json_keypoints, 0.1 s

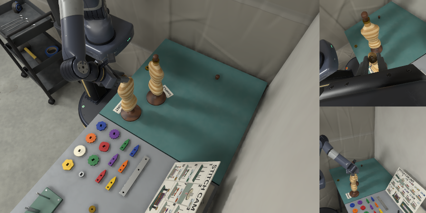R 415 -242 283, 23 67 -71, 95 -32 0, 25. Base. Camera 837 -653 986, -28 45 -85, 85 53 1
{"arm": {"points": [387.5, -322.5, 367.6, 393.2, -234.9, 282.8, 436.1, -249.5, 282.6]}, "base": [0.0, 0.0, 0.000]}

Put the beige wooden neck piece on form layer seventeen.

{"arm": {"points": [388.1, -322.6, 361.2, 396.4, -235.9, 276.3, 434.0, -248.8, 276.2]}, "base": [0.1, -0.1, 0.000]}
